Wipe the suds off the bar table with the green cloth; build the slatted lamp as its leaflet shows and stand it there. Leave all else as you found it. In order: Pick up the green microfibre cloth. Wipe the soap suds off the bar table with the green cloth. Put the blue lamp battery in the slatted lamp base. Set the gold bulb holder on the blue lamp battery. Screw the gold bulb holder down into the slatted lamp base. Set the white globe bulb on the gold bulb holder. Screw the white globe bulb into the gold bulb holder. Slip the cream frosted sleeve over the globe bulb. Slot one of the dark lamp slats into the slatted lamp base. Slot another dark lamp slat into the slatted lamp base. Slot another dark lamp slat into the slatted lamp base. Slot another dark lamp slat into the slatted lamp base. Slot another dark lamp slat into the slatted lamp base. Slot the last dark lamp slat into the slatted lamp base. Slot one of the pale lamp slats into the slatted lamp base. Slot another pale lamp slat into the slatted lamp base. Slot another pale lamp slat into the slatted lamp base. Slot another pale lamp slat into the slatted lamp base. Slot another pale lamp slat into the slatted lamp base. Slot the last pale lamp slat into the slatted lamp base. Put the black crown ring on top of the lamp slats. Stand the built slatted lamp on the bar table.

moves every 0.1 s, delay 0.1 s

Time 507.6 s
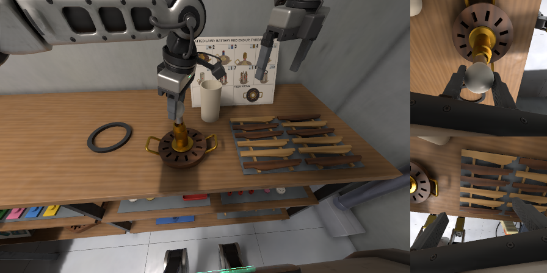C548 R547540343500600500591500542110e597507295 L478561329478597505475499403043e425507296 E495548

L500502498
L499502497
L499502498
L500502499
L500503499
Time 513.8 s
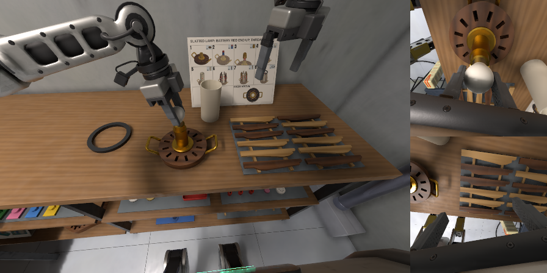C548 R547540343500600500591500542110e597507295 L481566328524597497518499598043e407523291 E495548

L498503498500519501500
L498503498500519501500
L498503498499519501500
L498502498499519501500
L497502498500519500500
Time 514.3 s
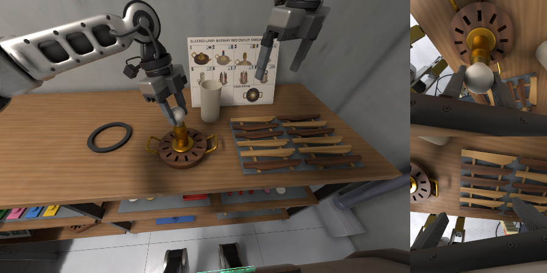C548 R547540343500600500591500542110e597507295 L481566327520597488555499583043e411524293 E495548

L497502499500520501500
L498503499499520501500
L498502499499519501500
L498503499500519501500
L497503499500519501500
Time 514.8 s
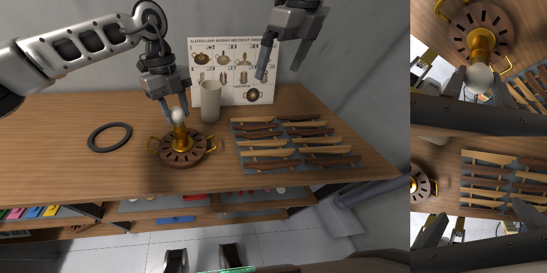C548 R547540343500600500591500542110e597507295 L481566327514597482582499558043e415525295 E495548

L498502499499519501500
L498502499499519501500
L498503499500519500500
L498503499500519501500
L498502500499520501500
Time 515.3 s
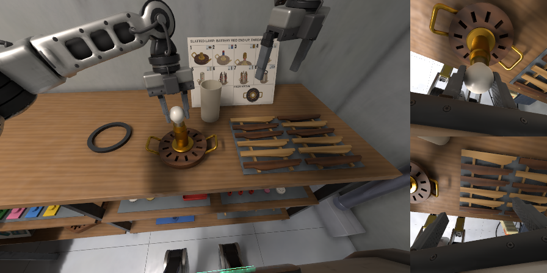C548 R547540343500600500591500542110e597507296 L480566326507597479597499525043e418525297 E495548

L498502500499520501500
L498503500500519501500
L498502500500519501500
L498502500500519501500
L498503500500519501500
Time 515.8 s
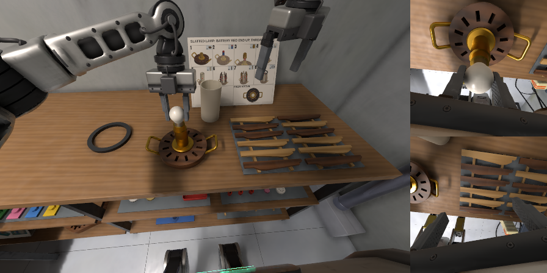C548 R547540343500600500591500542110e597507296 L480566326499597477600499492043e421525298 E495548

L498502500500519501500
L498502500500519501500
L498502500500513501500
L499502500500506501500
hold
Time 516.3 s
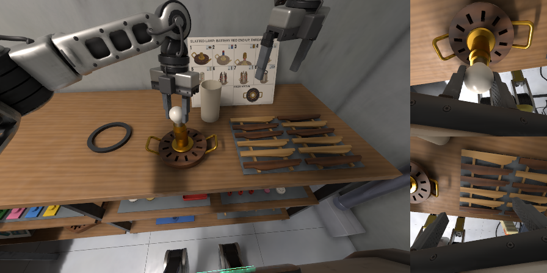C548 R547540343500600500591500542110e597507296 L479566326493597479593499463043e424524299 E495548

hold
L500500500500500500515
hold
hold
hold
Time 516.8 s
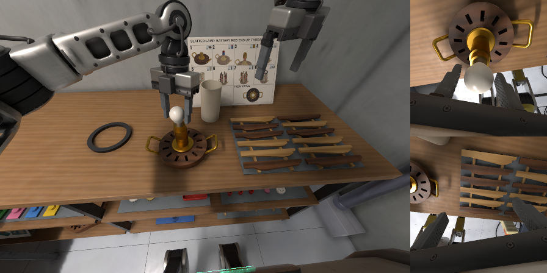C548 R547540343500600500591500542110e597507295 L479566326493597479592499462058e424524299 E495548

L500500500502499500500
L500501501507499498500e489493496
L500501502512500496500e482489493
L501500502514500495500
L501499502513493496500
